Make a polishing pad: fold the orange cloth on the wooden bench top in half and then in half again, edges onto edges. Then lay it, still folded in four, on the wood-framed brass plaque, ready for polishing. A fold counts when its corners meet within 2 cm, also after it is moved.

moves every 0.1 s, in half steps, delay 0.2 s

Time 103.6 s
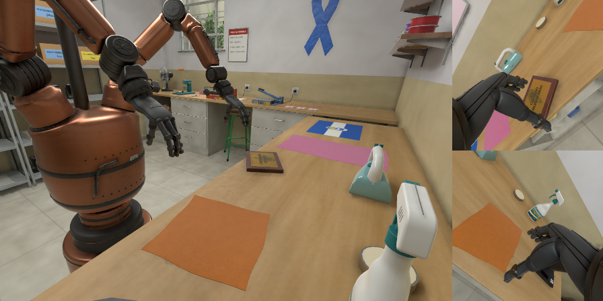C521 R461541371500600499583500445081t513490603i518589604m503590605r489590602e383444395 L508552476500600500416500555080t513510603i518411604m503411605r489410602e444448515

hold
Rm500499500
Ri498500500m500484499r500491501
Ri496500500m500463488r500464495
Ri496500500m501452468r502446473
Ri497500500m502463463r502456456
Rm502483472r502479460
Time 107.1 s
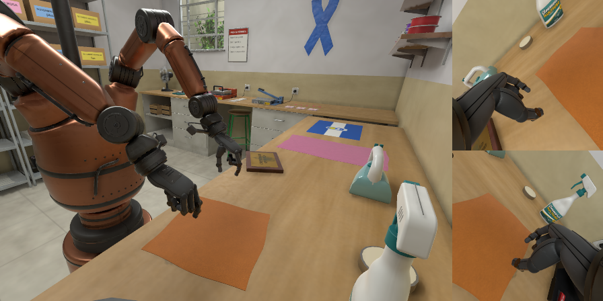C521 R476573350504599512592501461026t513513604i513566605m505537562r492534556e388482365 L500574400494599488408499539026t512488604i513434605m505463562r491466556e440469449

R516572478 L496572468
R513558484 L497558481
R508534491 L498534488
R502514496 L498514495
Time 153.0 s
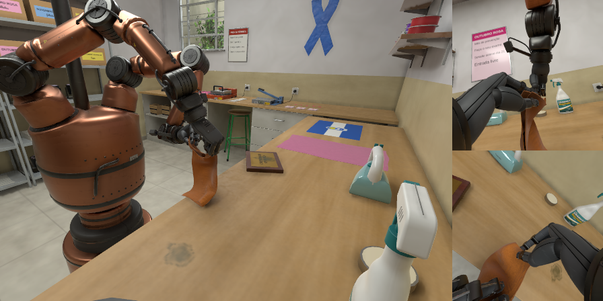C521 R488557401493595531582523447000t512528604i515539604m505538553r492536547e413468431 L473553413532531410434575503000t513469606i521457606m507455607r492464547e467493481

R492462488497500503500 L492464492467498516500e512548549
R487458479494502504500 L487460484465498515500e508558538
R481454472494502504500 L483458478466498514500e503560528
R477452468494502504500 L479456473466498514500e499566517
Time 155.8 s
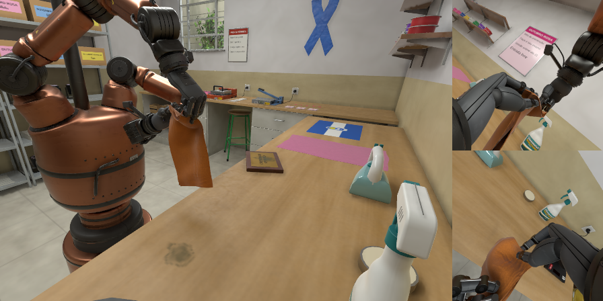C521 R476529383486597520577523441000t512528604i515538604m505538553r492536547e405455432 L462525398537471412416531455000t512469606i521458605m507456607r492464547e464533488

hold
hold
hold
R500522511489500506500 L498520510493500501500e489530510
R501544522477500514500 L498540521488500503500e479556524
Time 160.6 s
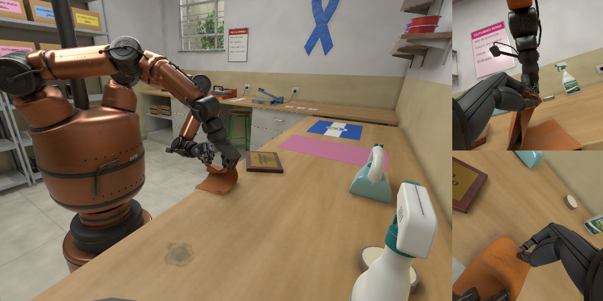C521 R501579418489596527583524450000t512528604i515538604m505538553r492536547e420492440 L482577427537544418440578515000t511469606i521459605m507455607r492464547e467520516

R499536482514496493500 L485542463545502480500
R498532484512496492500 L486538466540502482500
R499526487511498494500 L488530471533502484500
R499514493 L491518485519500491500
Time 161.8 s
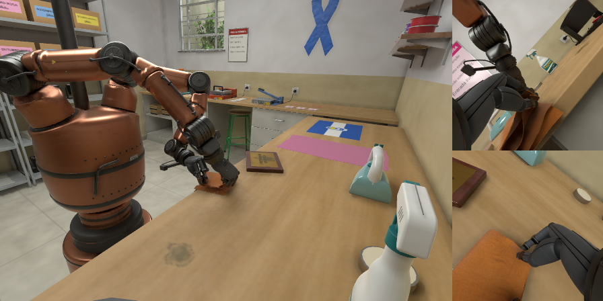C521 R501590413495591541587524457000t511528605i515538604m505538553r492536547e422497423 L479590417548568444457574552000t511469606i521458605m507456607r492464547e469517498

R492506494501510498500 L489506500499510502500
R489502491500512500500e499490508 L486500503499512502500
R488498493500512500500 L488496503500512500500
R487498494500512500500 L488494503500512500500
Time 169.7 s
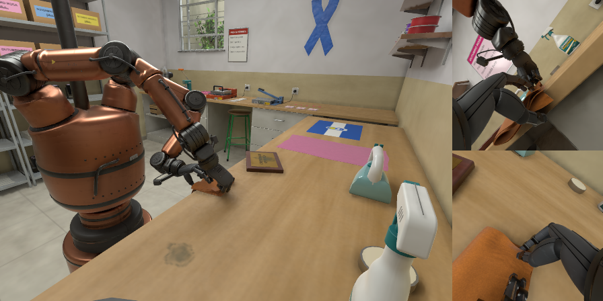C521 R498594412499591541582524448000t511528604i515538604m505538553r492536547e422496423 L480595420568562461446579530062t513498604i520424606m506423605r492466555e464536496

L501474498
L501478498e503492508
L501486498
hold
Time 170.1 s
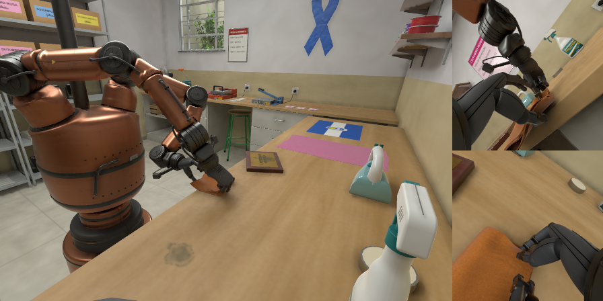C521 R498594412499591541582524448000t511528604i515538604m505538553r492536547e422496423 L480589420569561461447579531062t513498604i520424606m506423605r492466555e466532497

L500500500
hold
Lt500493500i500504500m500505500
hold
Lt500493500i500504500m500505500
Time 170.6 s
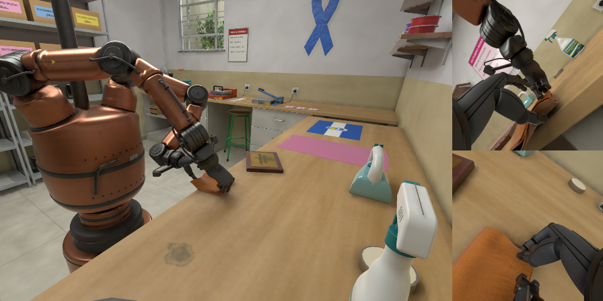C521 R498594412499591541582524448000t511528604i515538604m505538553r492536547e422496423 L480587420569561461447579531062t513498604i520424606m506423605r492466555e466531498

Lt500494500i500504500m500505500
Lt500495500i500504500m500505500
Lt500495500i500504500m500505500
Lt500496500i500505500m500505500
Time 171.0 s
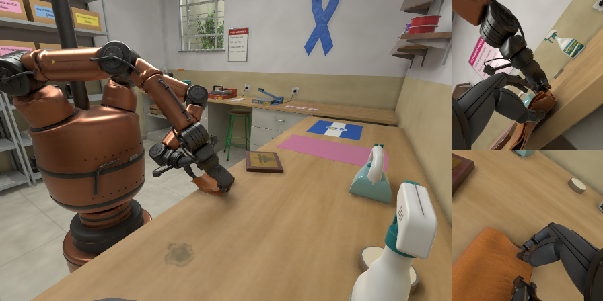C521 R498594412499591541582524448000t511528604i515538604m505538553r492536547e422496423 L480587420569561461447579531050t513491604i520428606m506429605r492466555e466531498

Lt500496500i500505500m500505500
Li500505500m500505500
Lt500496500i500505500m500505500
Li500506500m500504500
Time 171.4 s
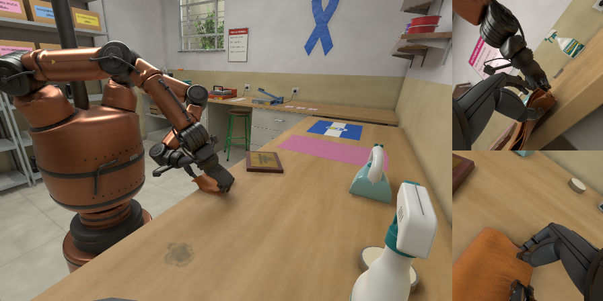C521 R498594412499591541582524448000t511528604i515538604m505538553r492536547e422496423 L480587420569561461447579531040t513487604i520433606m506435605r492466555e466531498

Lt500496500i500506500m500505500
Li500506500m500504500
Lt500496500i500506500m500504500
Lt500496500i500506500m500505500
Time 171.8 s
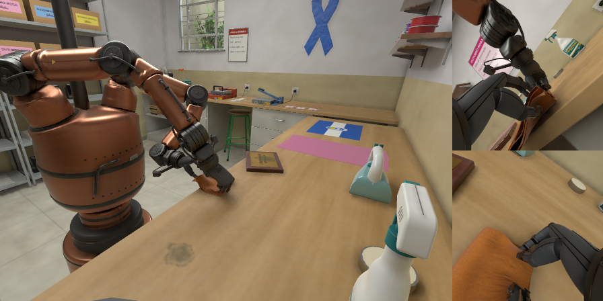C521 R498594412499591541582524448000t511528604i515538604m505538553r492536547e422496423 L480587420569561461447579531029t513482604i520440606m506441605r492466555e466531498

Lt500496500i500506500
Lt500496500i500506500m500505500
Lt500496500i500506500m500505500
Lt500496500i500506499m500505500
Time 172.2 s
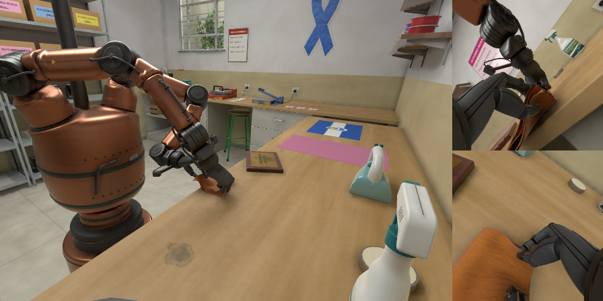C521 R498594412499591541582524448000t511528604i515538604m505538553r492536547e422496423 L480587420569561461447579531019t513478604i520448606m505446605r492466555e466531498

Lt500496500i500507499m500505500
Lt500495500i500506500m500505500
Lt500495500i500505500m500505500
Lt500495500i500505499m500505500
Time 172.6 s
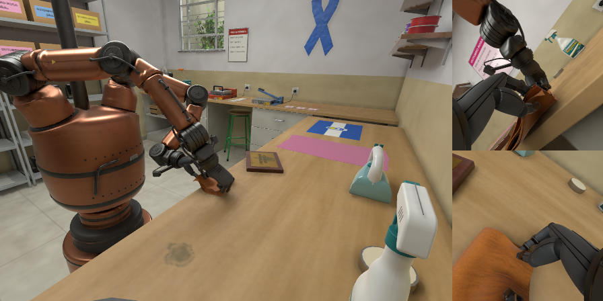C521 R498594412499591541582524448000t511528604i515538604m505538553r492536547e422496423 L480587420569561461447579531008t513474604i520455605m506452605r492466555e466531498

Lt500494500m500505500
Li499505498m500506499
Lt500492498m499504498
Lt501483495i497508497m499508496r500500498
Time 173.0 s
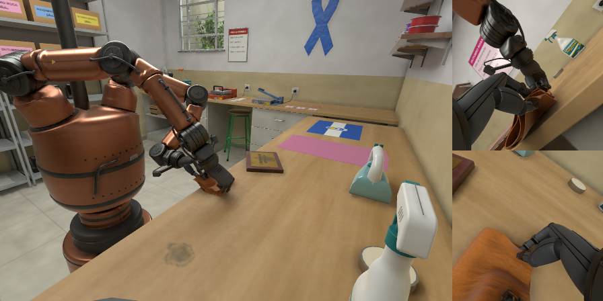C521 R498594412499591541582524448000t511528604i515538604m505538553r492536547e422496423 L480587420569561461447579531003t513473606i521458606m506456606r492466555e466531498

Lt502476491i495511495m498511494
Lt502475491i494512495r500500497
hold
Li497513494r500500498
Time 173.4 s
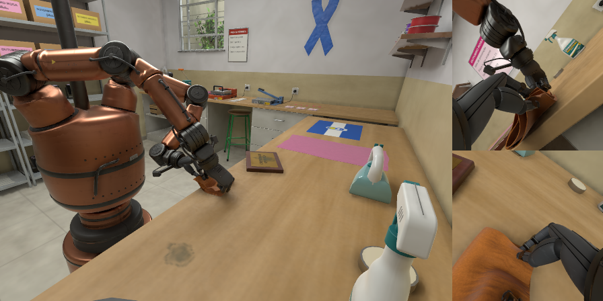C521 R498594412499591541582524448000t511528604i515538604m505538553r492536547e422496423 L480587420569561461447579531002t513472606i521458605m507458606r492466554e466531498

Lr500500498
L500500500r500500498
L500502500i495511495m497511494r500500498
Lt502474490r500500498
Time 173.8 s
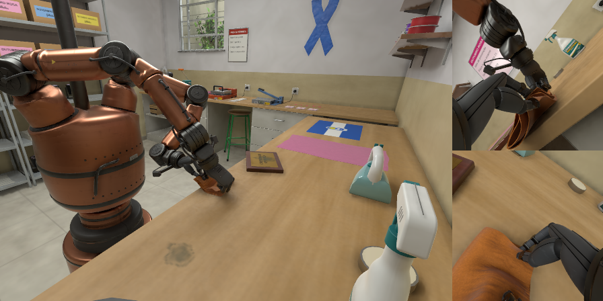C521 R498594412499591541582524448000t511528604i515538604m505538553r492536547e422496423 L480587420569561461447579531001t513473606i522460605m507458606r492466551e466531498

L500502500r500499498
Lr500499498
L500502500
Lr500499499
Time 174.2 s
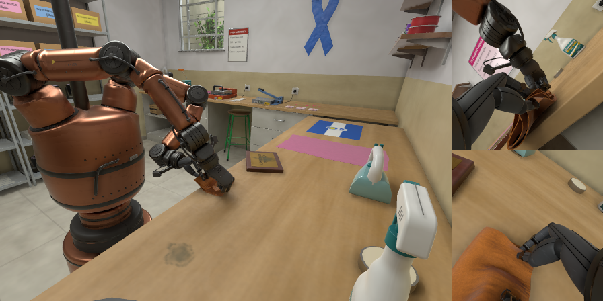C521 R497594412499591541582524448000t511528604i515538604m505538553r492536547e422496423 L480588420569561461447579531001t512473606i522460605m505458606r492465549e466532498

hold
L500502500r500499499
hold
L500502500
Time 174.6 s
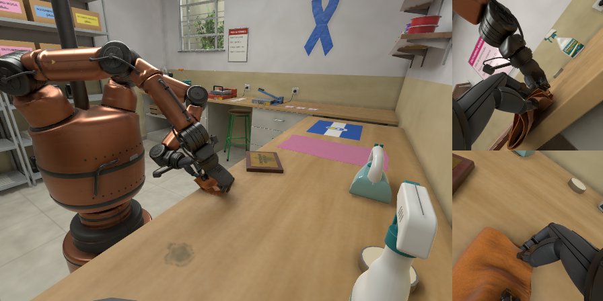C521 R497594412499591541582524448000t511528604i515538604m505538553r492536547e422496423 L480588420569561461447579531001t512473606i522460605m505458606r492464547e466532498

hold
L500502500
hold
L500502500
hold
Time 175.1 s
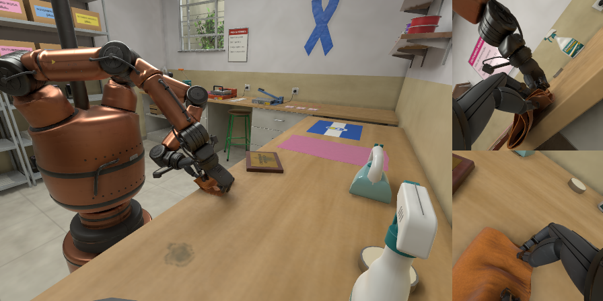C521 R497594412499591541582524448000t511528604i515538604m505538553r492536547e422496423 L480589420569561461447579531001t512473606i522460605m505458606r492464547e465532498

L500502500
hold
hold
hold
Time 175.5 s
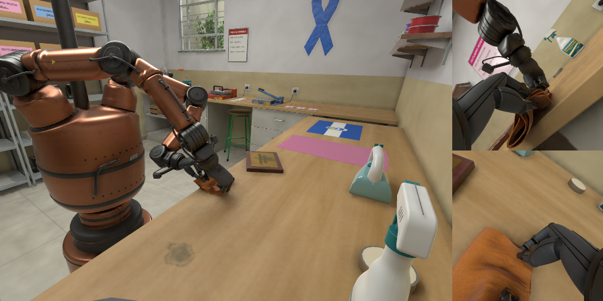C521 R497594412499591541582524448000t511528604i515538604m505538553r492536547e422496423 L480589420569561461447579531001t512473606i522460605m505458606r492464547e465532498

R500498500t503520492i503484491m500500501r500500501
Rt502508497i500499498m500499504r500499504
R500496500t502494500i498518502m500499507r500497506
R500494500t502488500i498520502m500501506r500499505
R500490500t501486501i498524501m500500503r500500505
R500486500t500491500m500500502r500500504
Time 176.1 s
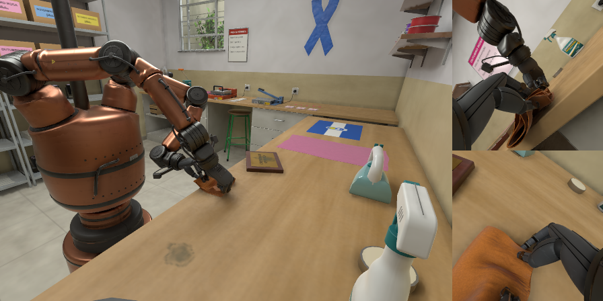C521 R497594412499591541582524448002t512527604i514546605m505537558r492534551e422496423 L480589420569561461447579531001t512473606i522460605m505458606r492464547e465533498

R499476497t500497500i499511499m500500502
R498462495i500501500m500499503 L500496500
R492446488i500498500 L505482498501498503500
R484434482e487442501 L512462497502496505500
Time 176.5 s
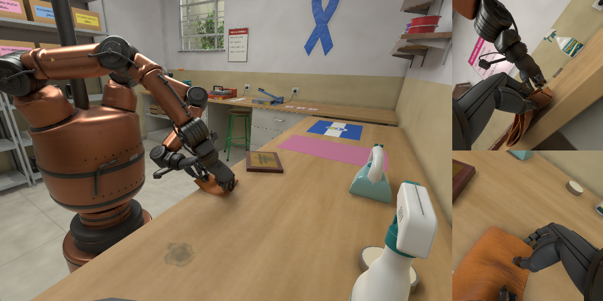C521 R498591411499591541582524448022t513516604i512565605m505537560r492534555e421493424 L480589420569561461447579531001t512473606i522460605m505458606r492464547e465533498

R469432471i500498500e480430491 L519444495502496505500
R454434461 L528430497504496506500
R445438457 L538424503503494508500
R441444455 L545426513503492508500
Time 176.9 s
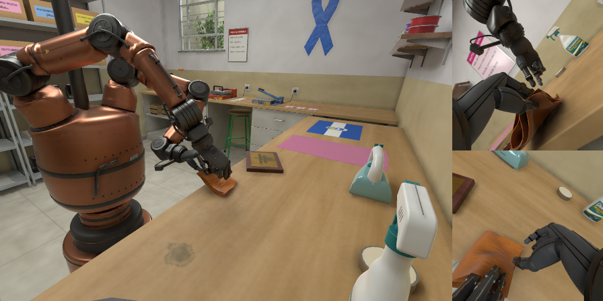C521 R492576406499591541582524448021t513516604i512563605m505536563r492534556e418481423 L484580419567565464443576530001t512473606i522460605m505458606r492464547e467527499

R437450453 L551430522502490505500
R434456452496498500500 L556434531502490505500e502442542
R429466452488496497500 L560444537503490503500
R427474453481494494500 L563456545503492503500
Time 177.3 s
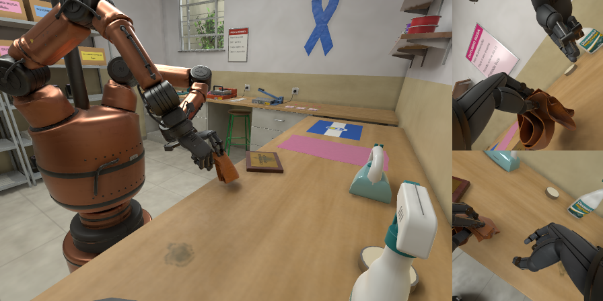C521 R479564396500591541582524448021t513516604i512563605m505536563r492534556e410464414 L495564423566569470437573528001t512473606i522460605m505458606r492464547e470511505

R423480452479494493500 L566472550501490503500
R422482449479492493500 L566486554501488503500e492472540
R424482450481492494500 L567494557501488503500e490486544
R427480451481494494500 L568500560501490503500
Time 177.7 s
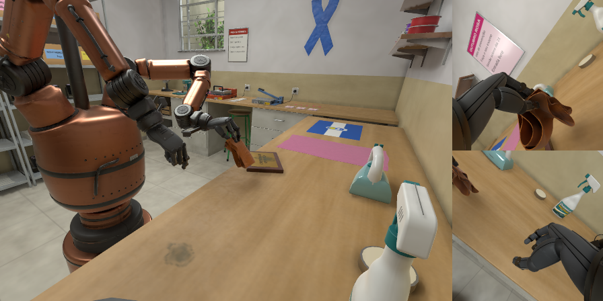C521 R465559386502596530585514448021t513516604i512563605m505536563r492534556e394453396 L507557432566571475434571525001t512473606i522460605m505458606r492464547e469500514

R437482460483494495500 L569502562499490502500
R448486469487496494500 L568502560499490502500
R471494481493498497500 L566502559501490503500
L566502559501492503500e492496525
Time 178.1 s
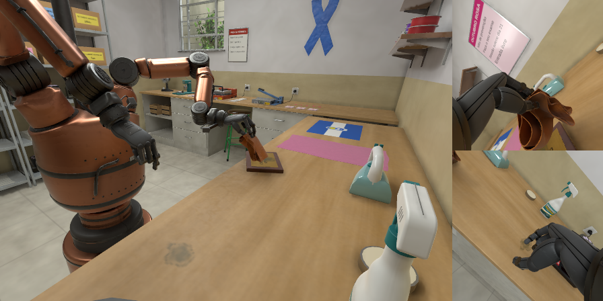C521 R448555374506599514588502452021t513516604i512563605m505536563r492534556e374451378 L524556447566572481430569519001t512473606i522460605m505458606r492464547e467497523

L567502562501492503500e492500525
R499500502 L565502561501490503500e494504519
L557500551500492500500e496500509
L544500541500494500500e497500507
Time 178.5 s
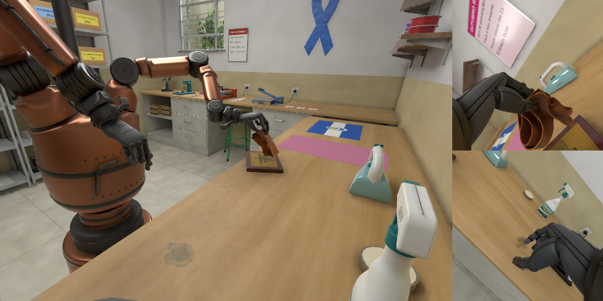C521 R446554372507599512588500452021t513516604i512563605m505536563r492534556e370450376 L537557459566574486428567515001t512473606i522460605m505458606r492464547e465496528

R500500500 L525500522
hold
hold
hold
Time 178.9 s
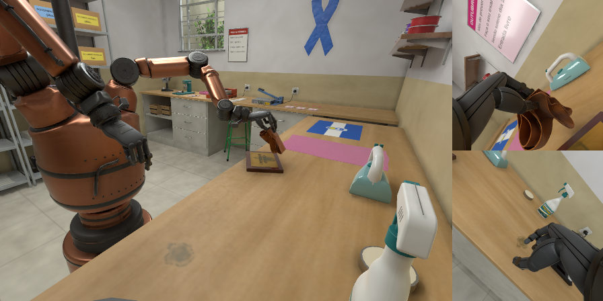C521 R445554372507599512588500452021t513516604i512563605m505536563r492534556e370450376 L547557468566574489427567512001t512473606i522460605m505458606r492464547e464496530

hold
hold
hold
hold
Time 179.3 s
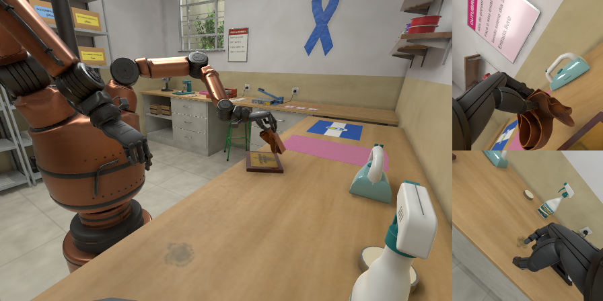C521 R446554372507599512588500452021t513516604i512563605m505536563r492534556e370450376 L547557467566574489427567512001t512473606i522460605m505458606r492464547e464496530

hold
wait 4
L514510517
L527524529
L520536530502500496500
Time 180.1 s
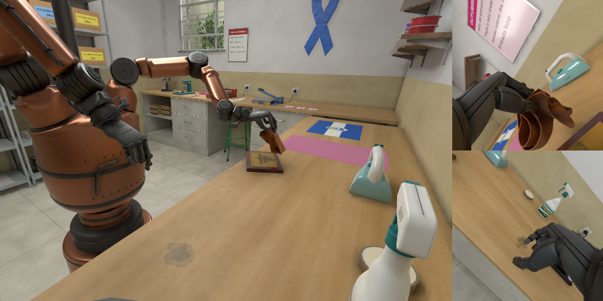C521 R446554372507599512588500452021t513516604i512563605m505536563r492534556e370450376 L547557467566574489427567512001t512473606i522460605m505458606r492464547e464496530

L505542524500500496500
L486546513498500495500
L468546499498500495500
L459544493501500494500e498544506
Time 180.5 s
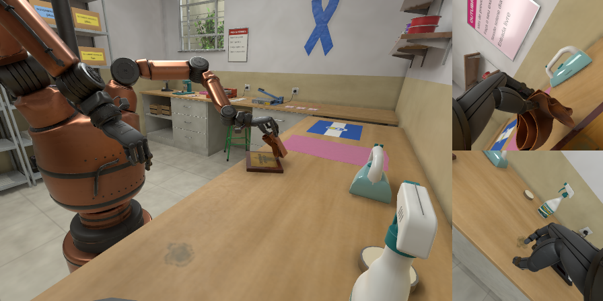C521 R446554372507599512588500452021t513516604i512563605m505536563r492534556e370450376 L551565473567573489428568512001t512473606i522460605m505458606r492464547e464502531

Re501500498 L459544493501500494500e495544507
L459544493498500495500
L458540491499500493500
L455544487
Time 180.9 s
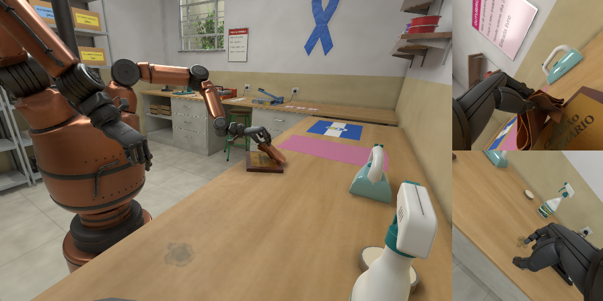C521 R445554372507599512588500452021t513516604i512563605m505536563r492534556e370450376 L543575473571570489431571512001t512473606i522460605m505458606r492464547e463512533

L458538486500500496500
L464530489
L472522490499500497500
L485512494
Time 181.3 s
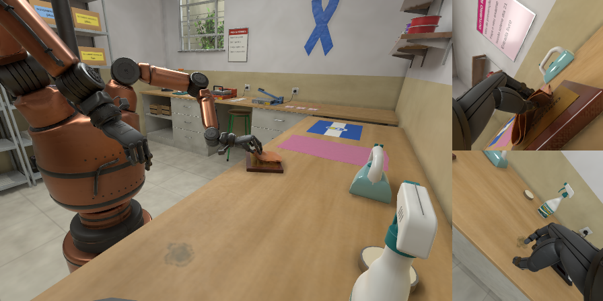C521 R446554372507599512588500452021t513516604i512563605m505536563r492534556e370450376 L534584470573567488434574511001t512473606i522460605m505458606r492464547e462520532

L494504498
hold
hold
R511510509494486498500
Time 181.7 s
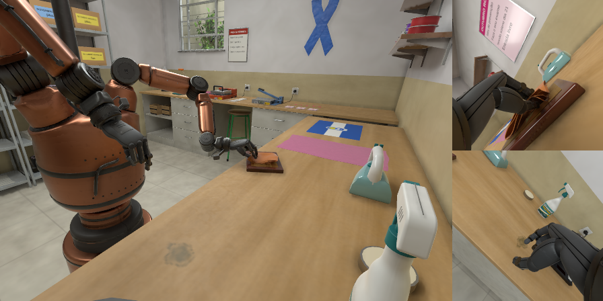C521 R446554372507599512588500452021t513516604i512563605m505536563r492534556e370450376 L530587468574566488435575511001t512473606i522460605m505458606r492464547e462523531

R524520519491472496500
R527526523491468496500
R527524523489468495500
R527524523489468495500
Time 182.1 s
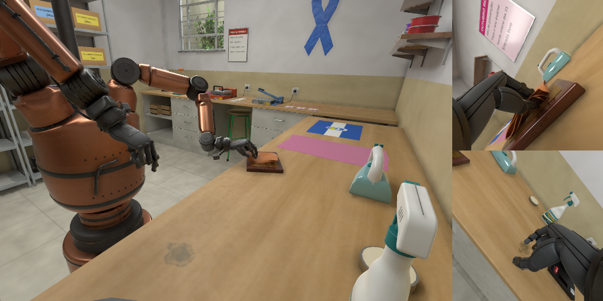C521 R449557375507599509594497465021t513516604i512563605m505536563r492534556e372453374 L530587468574566488435575511001t512473606i522460605m505458606r492464547e462523531

R526524524491468496500
R527524523491468496500
R526522520492470494500
R514514513493482495500
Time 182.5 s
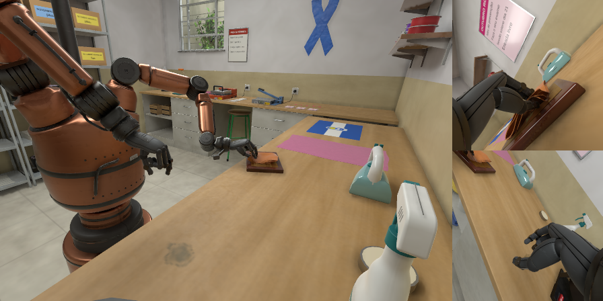C521 R455563380508600503599492489021t513516604i512563605m505536563r492534556e376461370 L530587469574566488435575511001t512473606i522460605m505458606r492464547e462523531

hold
hold
hold
L512478497501498503500
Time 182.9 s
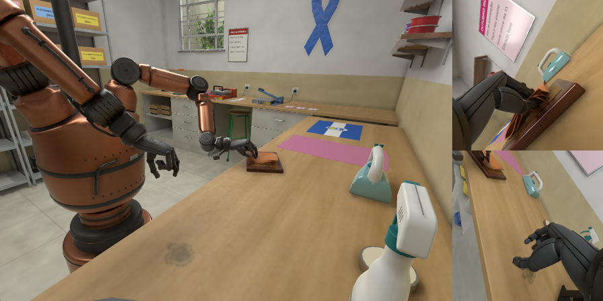C521 R458566382511599500599489501021t513516604i512563605m505536563r492534556e378466368 L530587468574566488435575511001t512473606i522460605m505458606r492464547e462523531

L526454496
L535442495500498504500e507458503
L538442497500498504500
L543442497500496504500
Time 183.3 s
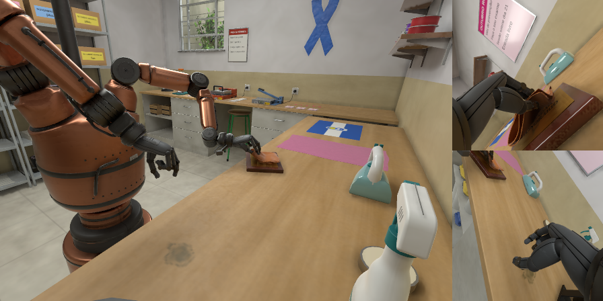C521 R458566382511599500599489501021t513516604i512563605m505536563r492534556e378466368 L533582468574567489434574511001t512473606i522460605m505458606r492464547e463519531

L545444496501496503500
R500500500 L547448496501496503500
L549452497500496504500
L557464499501496503500
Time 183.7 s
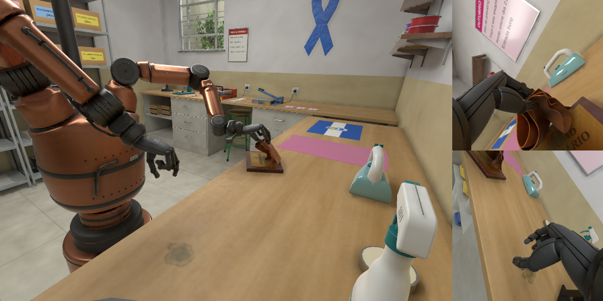C521 R458566382511599500599489501021t513516604i512563605m505536563r492534556e378466368 L543569467571569491431572509001t512473606i522460605m505458606r492464547e465510530

L562478498500494500500
L553502499500494500500e507522475
L535522500499494497500
L501540503500496496500
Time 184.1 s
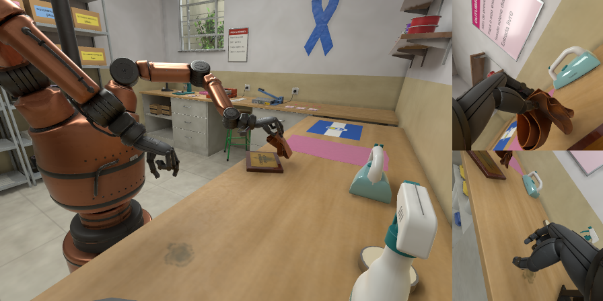C521 R458566382511599500599489501021t513516604i512563605m505536563r492534556e378466368 L556562467571571494430571506001t512473606i522460605m505458606r492464547e466505524

L468552504500498496500
L453550504501498494500
L449548502499498493500
L446548503499500493500
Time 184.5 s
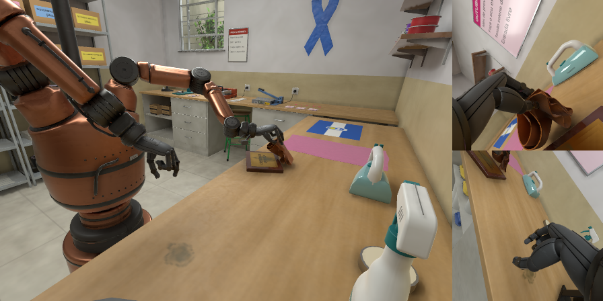C521 R458566382511599500599489501021t513516604i512563605m505536563r492534556e378466367 L555572467573569496432573504001t512473606i522460605m505458606r492464547e467513522

L445546502499500493500
L445538502501500494500
L442532503500500496500e489530515
L448526504e489526515
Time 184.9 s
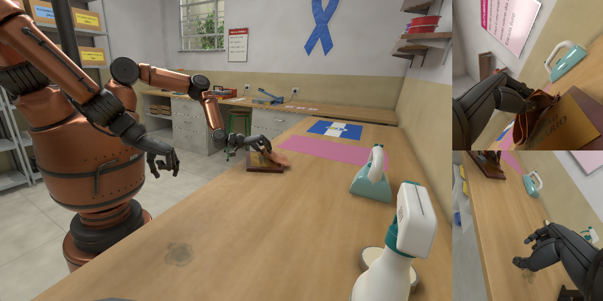C521 R458566382511599500599489501021t513516604i512563605m505536563r492534556e378466367 L544581468576565495435576504001t512473606i522460605m505458606r492464547e465521524

L460518502501500498500
L480508500
L494504499
hold
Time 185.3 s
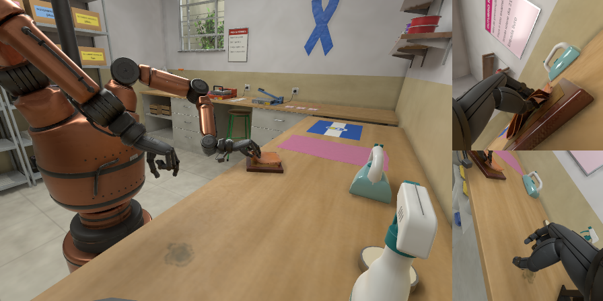C521 R458565382511599500599489501021t513516604i512563605m505536563r492534556e378465368 L533587468578563496437578504001t512473606i522460605m505458606r492464547e463526526

hold
L500496500i494510496
L500492500t502481494i497504498m500505496r500501502
L498492499t501495497i500492501m500494498r500501504
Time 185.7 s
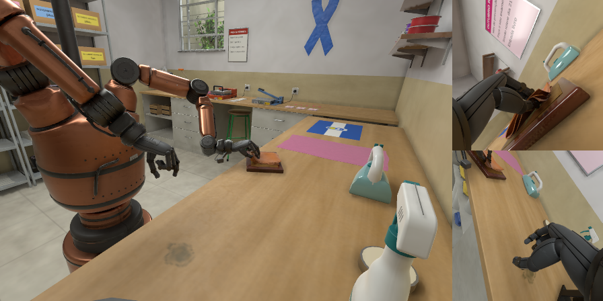C521 R458566382511599500599489501021t513516604i512563605m505536563r492534556e378466368 L533587468578563496437578504001t512473606i522460605m505458606r492464547e463527526

L497492501t501504498i501486500m500487499r500502508
L495492502t501505499i500485501m500486500
L493492501t501507499i499487498m500489500
L487494501t500504500i500494499m500496500r500500502
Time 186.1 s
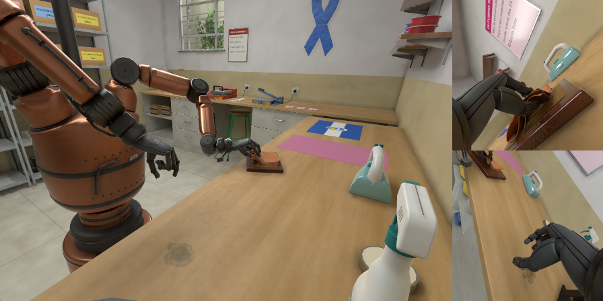C521 R458566382511599500599489501021t513516604i512563605m505536563r492534556e378466368 L532585468578563496437578504009t512473604i520452606m505450605r492466552e463526527

L480496502t500501500
L475498502
L472500503
L468500504
